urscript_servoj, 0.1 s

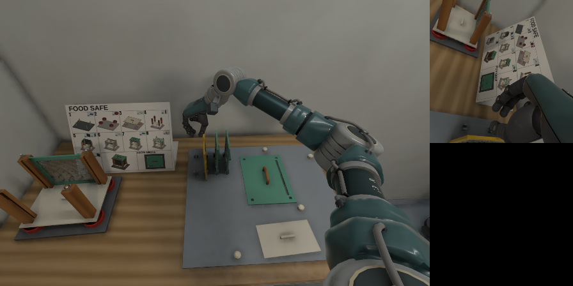R joints 63 53 -55 84 86 -67 -22, 620 -236 270, 0 0 -100, 71 70 0, 12, tips 15 33 125, 24 60 125, 7 60 125, -10 40 66, -21 39 59. Torso joints 847. Base. Head -28 44. Camera 127 -44 723, 64 -34 -69, -47 -88 0
servoj([1.1055, 0.9305, -0.9549, 1.4687, 1.4993, -1.1619, -0.3856])
rq_move(224)
set_thumb([0.015, 0.033, 0.125])
set_index([0.024, 0.060, 0.125])
set_middle([0.007, 0.060, 0.125])
set_ring([-0.010, 0.040, 0.066])
set_little([-0.021, 0.039, 0.059])
set_torso([0.847])
set_base([0.000, 0.000, 0.0000])
set_head([-0.4906, 0.7594])

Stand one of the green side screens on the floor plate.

servoj([1.0998, 0.9219, -0.9179, 1.2939, 1.6254, -1.2323, -0.6981])
set_thumb([0.014, 0.033, 0.125])
